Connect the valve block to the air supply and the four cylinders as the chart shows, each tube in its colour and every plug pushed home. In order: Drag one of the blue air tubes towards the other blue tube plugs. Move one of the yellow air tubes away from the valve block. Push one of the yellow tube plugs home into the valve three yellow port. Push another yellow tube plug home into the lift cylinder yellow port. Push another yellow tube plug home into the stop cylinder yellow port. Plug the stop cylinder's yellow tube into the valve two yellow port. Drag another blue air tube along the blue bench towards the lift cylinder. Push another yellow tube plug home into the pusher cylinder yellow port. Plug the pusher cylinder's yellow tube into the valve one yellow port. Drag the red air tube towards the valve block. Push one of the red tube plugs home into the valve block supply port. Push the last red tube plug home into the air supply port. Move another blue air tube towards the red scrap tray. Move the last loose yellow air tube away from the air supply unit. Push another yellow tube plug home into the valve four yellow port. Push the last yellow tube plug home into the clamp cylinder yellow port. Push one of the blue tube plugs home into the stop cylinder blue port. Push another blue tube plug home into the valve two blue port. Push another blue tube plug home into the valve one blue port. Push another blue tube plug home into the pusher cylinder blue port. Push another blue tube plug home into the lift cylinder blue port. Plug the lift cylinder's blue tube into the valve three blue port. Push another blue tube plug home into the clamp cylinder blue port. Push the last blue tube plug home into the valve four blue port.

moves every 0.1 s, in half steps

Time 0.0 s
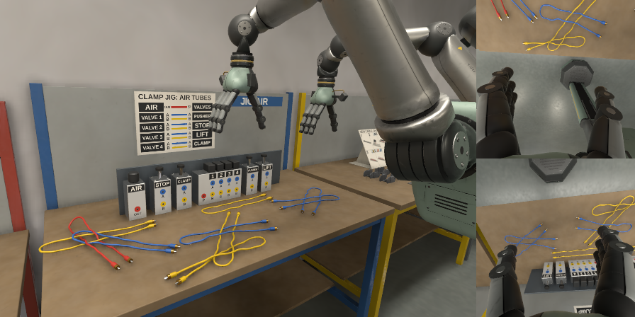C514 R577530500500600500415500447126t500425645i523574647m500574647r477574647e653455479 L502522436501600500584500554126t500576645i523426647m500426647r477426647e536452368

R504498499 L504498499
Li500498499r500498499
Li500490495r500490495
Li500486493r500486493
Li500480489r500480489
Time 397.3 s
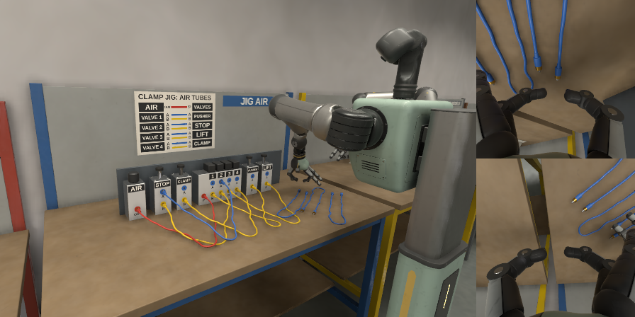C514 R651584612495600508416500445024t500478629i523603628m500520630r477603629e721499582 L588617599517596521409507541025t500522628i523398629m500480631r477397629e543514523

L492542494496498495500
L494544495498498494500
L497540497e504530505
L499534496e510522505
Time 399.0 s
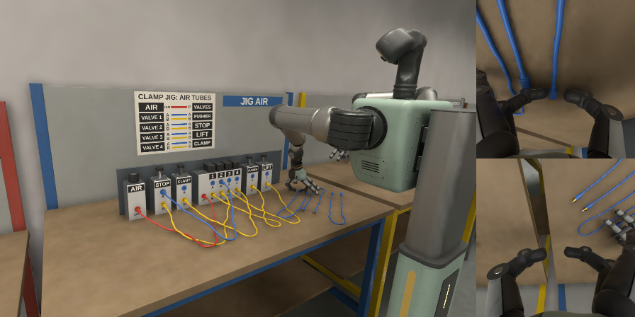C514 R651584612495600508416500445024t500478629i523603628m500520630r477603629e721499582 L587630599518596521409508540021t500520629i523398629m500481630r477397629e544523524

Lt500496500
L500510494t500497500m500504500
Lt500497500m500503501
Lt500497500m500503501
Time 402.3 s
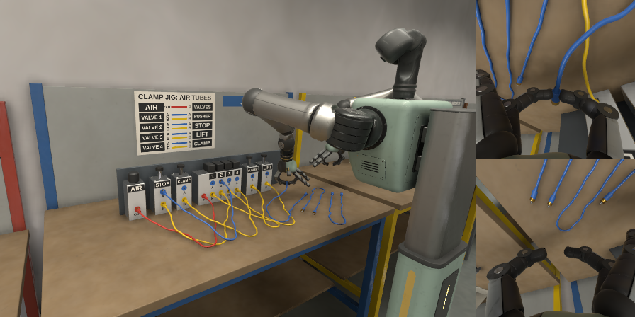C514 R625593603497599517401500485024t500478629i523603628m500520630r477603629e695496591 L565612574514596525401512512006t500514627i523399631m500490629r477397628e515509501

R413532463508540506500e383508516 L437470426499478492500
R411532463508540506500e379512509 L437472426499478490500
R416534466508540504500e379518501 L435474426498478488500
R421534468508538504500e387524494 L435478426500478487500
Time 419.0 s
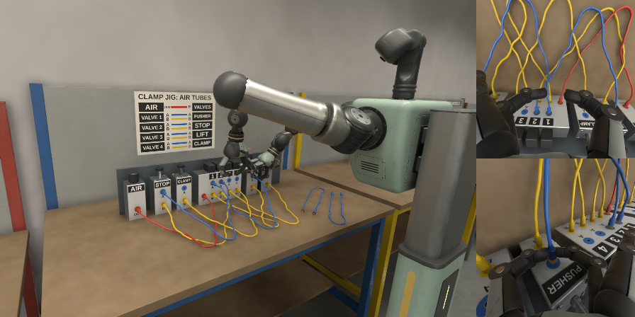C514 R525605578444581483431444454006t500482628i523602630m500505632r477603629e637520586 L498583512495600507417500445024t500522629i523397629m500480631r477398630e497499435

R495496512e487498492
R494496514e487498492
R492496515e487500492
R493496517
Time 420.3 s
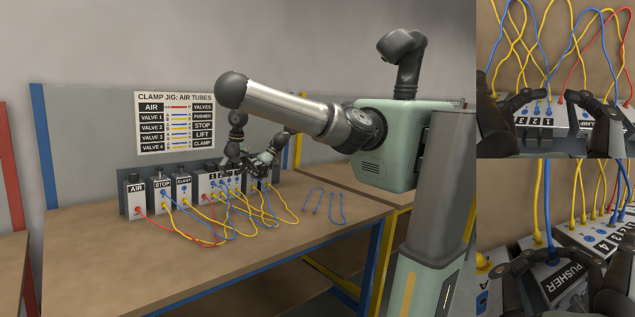C514 R524605580445582483432444453006t500482628i523602630m500505631r477604628e635520585 L499583512495600507417500445024t500522629i523397629m500480631r477398630e497500435

hold
hold
R493496517t500511494m500482488r500501499
R494496514t500500501m500499500r500499500
R496496514t500499500
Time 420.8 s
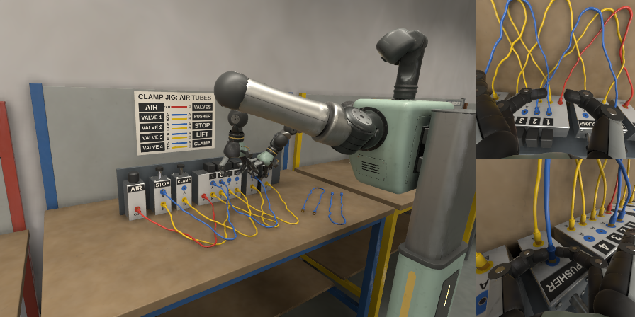C514 R524605580445582483432444453008t500481629i523602630m500506632r477603629e635520585 L498583512495600507417500445024t500522629i523397629m500480631r477398630e497500436

R497498511m500500499r500501499
Rt500500499m500500499
R499498509t500499499r500502499
Rt500496500m500504500r500501499
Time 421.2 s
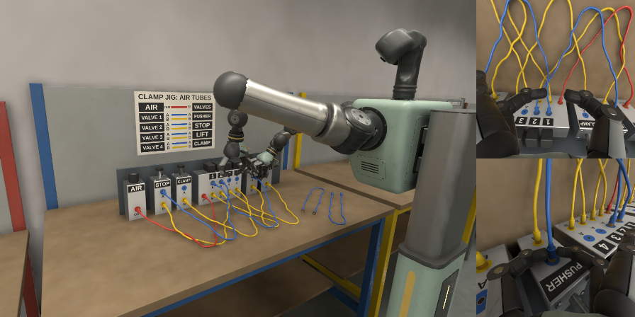C514 R524605580444581483433444452010t500479628i523602630m500507632r477603629e635520586 L498583512495600507417500445024t500522629i523397629m500480631r477398630e497500435

R502494506t500492500m500511498
R512484505499500496500t500490502m500517498
R525472500499494496500t500495501m500512499
R544462488503478495500t500500501m500505500r500500499
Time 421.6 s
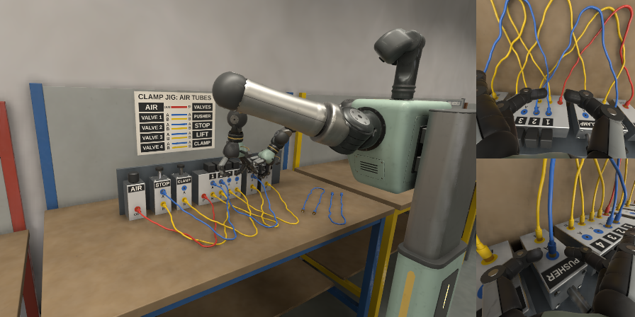C514 R526602581446582482433445450031t500472629i523602630m500520630r477603628e637517586 L498583512495600506417500445024t500522629i523397629m500480631r477398630e497500435

R557462476506462494500t500503500r500499500
R560470464510452491500t500504500
R556482459512444492500t500504500e492452488
R551490457513440494500t500504500r500499501e486454483
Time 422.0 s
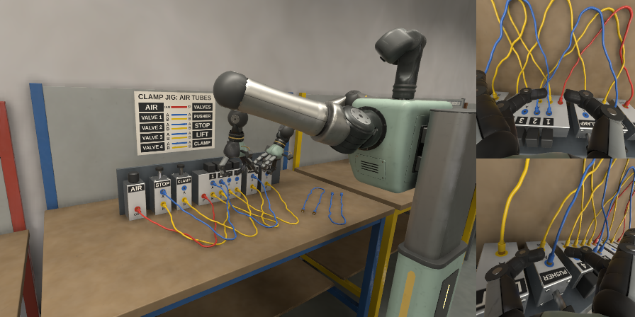C514 R539596572460587470456454423027t500475629i523602630m500521630r477602629e640507586 L498583512495600507417500445024t500522629i523397629m500480631r477398630e497499435

R551494457513440494500r500500501
R554498458513440496500
R556498457514440498500
R556500457515440500500t500501500
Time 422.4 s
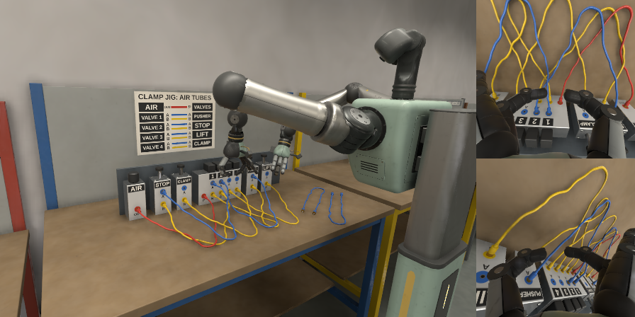C514 R551596563477591466495464407025t500478629i523602630m500520630r477603629e639498583 L498583512495600506417500445024t500522629i523397629m500480631r477398630e497499435

R554500458515442502500
R551500457514440504500e488460476
R552502458513440507500e490460476
R554504460513440507500e494466481
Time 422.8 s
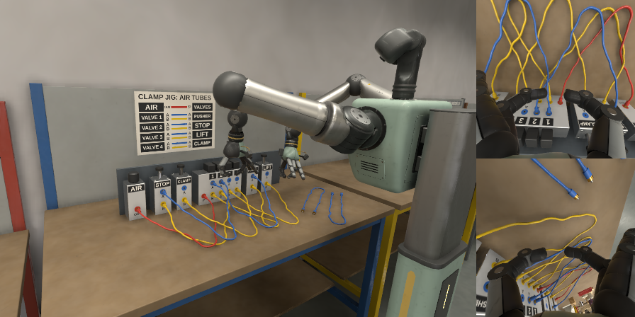C514 R562597554489594468539475411025t500478629i523602630m500520630r477602630e638489579 L498583512495600506417500445024t500522629i523397629m500480631r477398630e497499435

R554508460511442509500e499484492
R551512461509442510500e501492496
R552518458510442512500
R550524459508442512500e497498497
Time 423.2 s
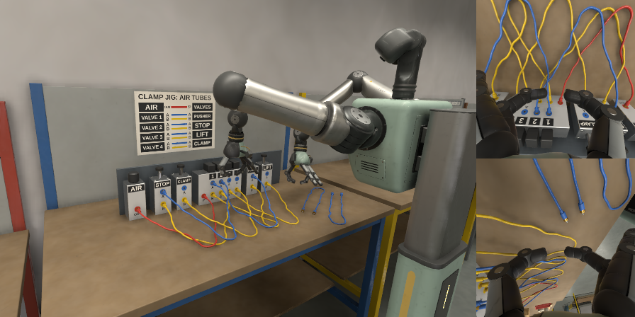C514 R573601545494596472575486435025t500478629i523602630m500520630r477602630e639485577 L498583512495600506417500445024t500522629i523397629m500480631r477398630e497499435

R547528462506446513500e500512506
R535532472504454511500e494520508
R528538481502462508500e490530509
R515538489502476506500e489538512
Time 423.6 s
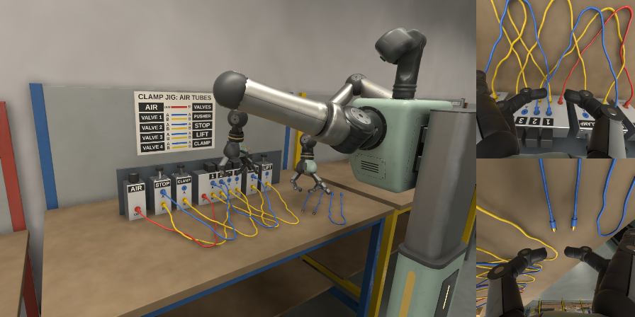C514 R579609540496596474592493462025t500478629i523602630m500520630r477602630e638488579 L498583512495600506417500445024t500522629i523397629m500480631r477398630e497499435

R505532496501486504500e491534511
R503516501
hold
hold
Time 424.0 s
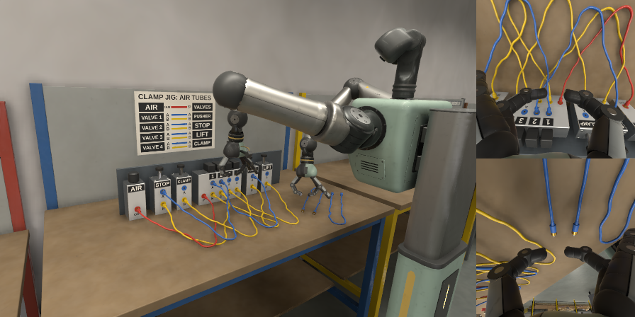C514 R579612540496596474594494466025t500478629i523602630m500520630r477602630e637493580 L498583512495600506417500445024t500522629i523397629m500480631r477398630e497499435

R504512499499498498500
R503526501499496496500
R503538503499496496500e483540505
R504546505499496496500e487552511
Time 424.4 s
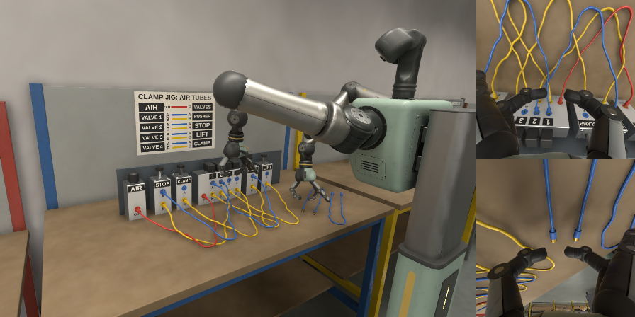C514 R580617540499596473595492468025t500478629i523602630m500520630r477602630e634497580 L498583512495600507417500445024t500522629i523397629m500480631r477398630e497499435

R508546504499496496500e488550508
R507540502499496498500e489548506
R504532501e494542506
R502528499500500500500e495536506
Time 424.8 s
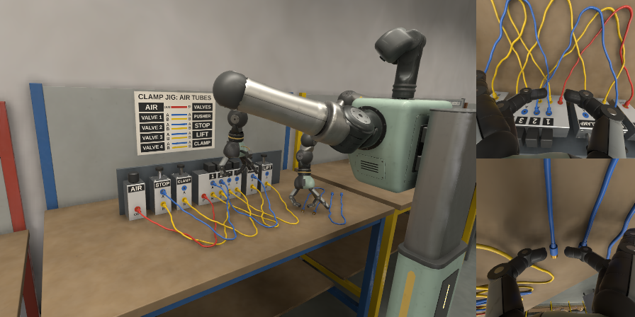C514 R580627541502596472595490471025t500478629i523602630m500520630r477602630e633507582 L498583512495600507417500445024t500522629i523397629m500480631r477398630e497499435

R501522497e494526502
R501514497
R502506499
hold
hold
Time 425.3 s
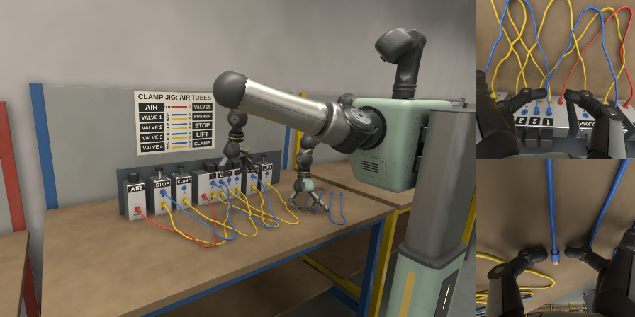C514 R580630541502596472595490471024t500479628i523602630m500520630r477602630e632511583 L498583512495600507417500445024t500522629i523397629m500480631r477398630e497499435

R503504495501500504500m500499500
R501506491503500510500t500503501m500495500
hold
Rm500495500
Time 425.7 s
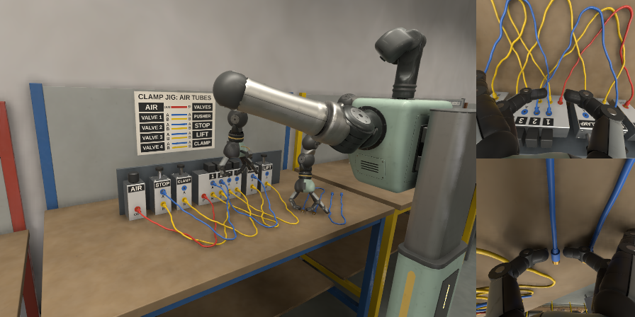C514 R579630540497596474595495471018t500481627i523602630m500517630r477602630e633511583 L498583512495600506417500445024t500522629i523397629m500480631r477398630e497499435

Rt500502502m500495501
Rm500495500
Rt500502501m500495500
Rt500503501m500495500
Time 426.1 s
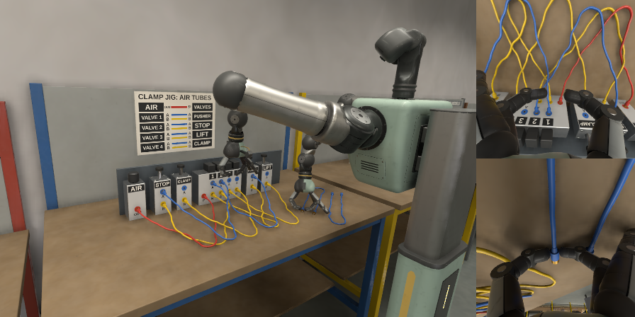C514 R579630540497597474595495471012t500483628i523602630m500512631r477602630e633511583 L498583512495600507417500445024t500522629i523397629m500480631r477398630e497499435

Rt500501500m500495498
Rt500508496i500498502m500484490r500498502
Rt500515491i500495505m500475481r500494505
Rt500517489i500492507m500474478r500492506
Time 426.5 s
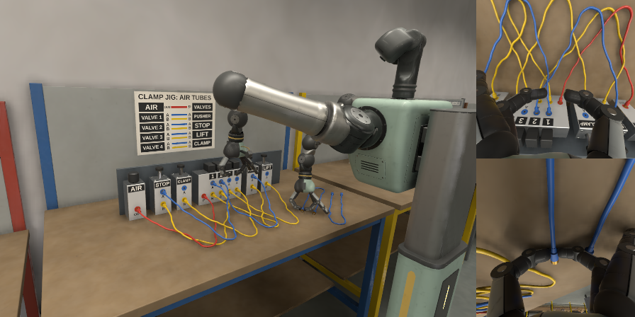C514 R579630540497596474595495471007t500484627i523601630m500509629r477601631e633511583 L498583512495600507417500445024t500522629i523397629m500480631r477398630e497499435

Rt500518489m500473479r500493506
Rt500518489r500494505
Ri500504497r500507494
Rt500518489i500506494r500509492
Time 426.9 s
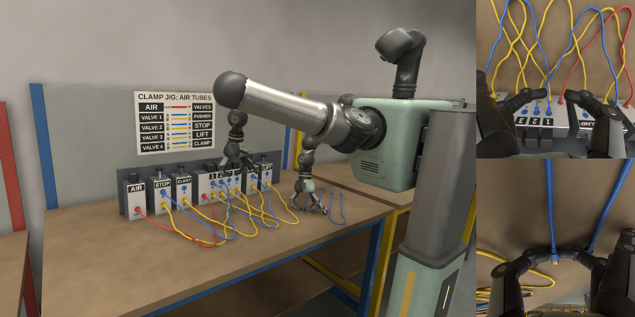C514 R580630540498596474595494471007t500485627i523600632m500509630r477594636e633511583 L498583512495600507417500445024t500522629i523397629m500480631r477398630e497499435

Ri500509491r500507494
Ri500506494r500507494
Ri500501500r500506494
Ri500497504r500505495
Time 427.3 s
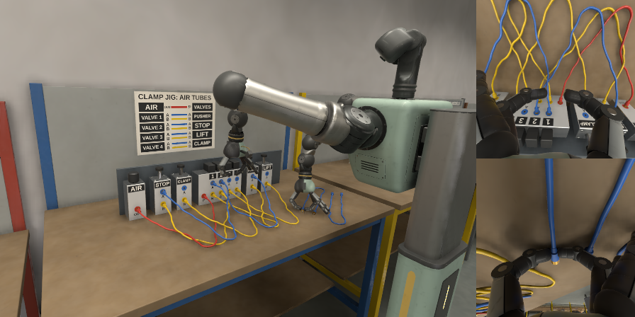C514 R579630540497596474595495471007t500485627i523607625m500510630r477601630e633511583 L498583512495600507417500445024t500522629i523397629m500480631r477398630e497499435

Rr500503497
hold
hold
hold
R506482498500502500500
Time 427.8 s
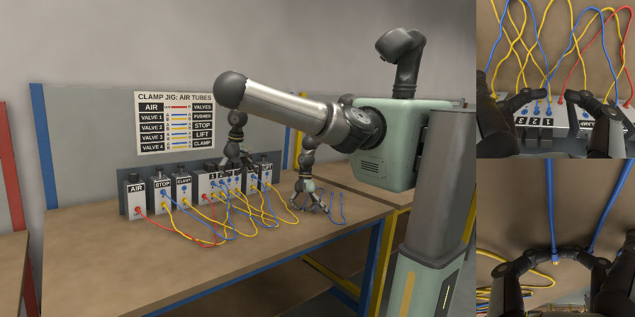C514 R580630540498596474595495471006t500485627i523603629m500510630r477602630e633511583 L498583512495600507417500445024t500522629i523397629m500480631r477398630e497499435

R504456499499506498500
R503428501499510498500
R501410502499514498500
R495406512499526496500
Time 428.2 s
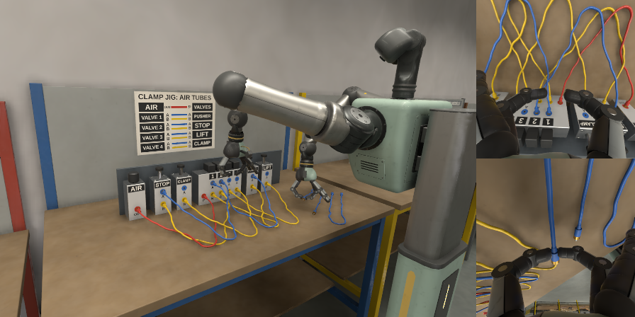C514 R579614540496596474592493462006t500486627i523603629m500510630r477602630e638502584 L498583512495600507417500445024t500522629i523397629m500480631r477398630e497499435

R488412523499540496500e537454503
R483434533499550496500e533470506
R480458536498554494500e523490507
R478472536496556495500e518502509
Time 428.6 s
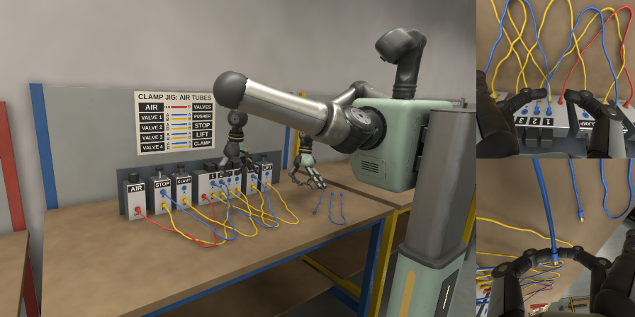C514 R576602546491596475575490434006t500486627i523603629m500510630r477602630e645496586 L498583512495600507417500445024t500522629i523397629m500480631r477398630e497499435

R479478538494556495500
R480484536494554494500
R480490538491556492500
R478492536490554495500
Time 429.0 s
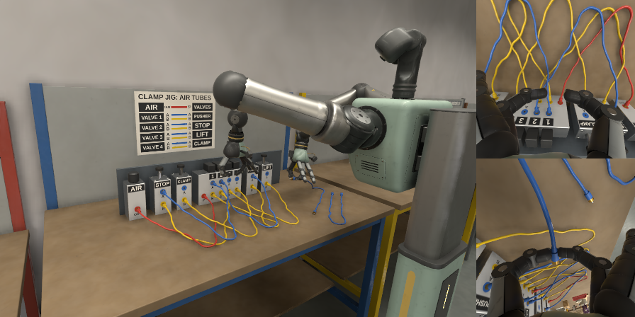C514 R570598556484596475535482408006t500486627i523603629m500510630r477602630e649498588 L498583512495600507417500445024t500522629i523397629m500480631r477398630e497499435

R479494538488554495500
R480494538489554497500
R480496538489556497500
R479496538487556500500e516520510
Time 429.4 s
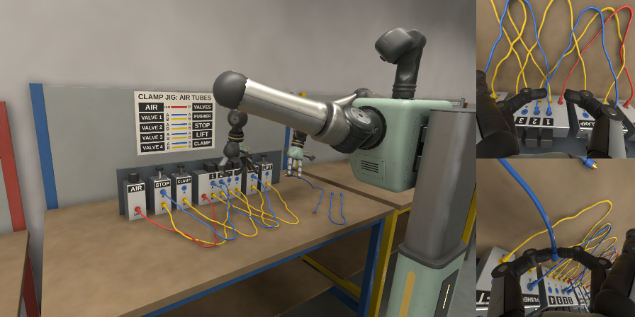C514 R564597564476594475495473404006t500486627i523603629m500510630r477602630e652504591 L498583512495600507417500445024t500522629i523397629m500480631r477398630e497499435

R478496536486554502500
R479496538486554502500
R480500536485554505500
R482504535483552507500
